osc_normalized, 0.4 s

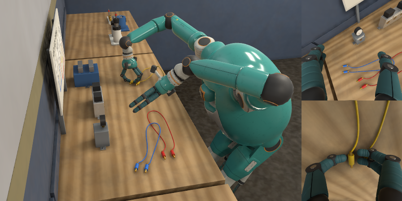R 447 -409 3, -11 14 -98, -83 54 17, 23, tips 0 -20 129, 12 19 130, -12 20 131. L 499 204 240, 71 -22 -67, -50 -82 -26, 126, tips 0 75 145, 12 -74 147, -12 -74 147. Base. Camera 672 1213 859, -17 -84 -51, -98 20 0

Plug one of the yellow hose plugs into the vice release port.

[0.000, 0.000, 0.000, 0.000, 0.000, 0.000, 0.81, 0.000, 0.032, -0.002, 0.000, -0.033, -0.001, 0.000, -0.030, -0.004, 0.000, 0.000, 0.000, 0.000, 0.000, 0.000, -1.00, 0.000, 0.000, 0.000, 0.000, 0.000, 0.000, 0.000, 0.000, 0.000, 0.000, 0.000, 0.000]
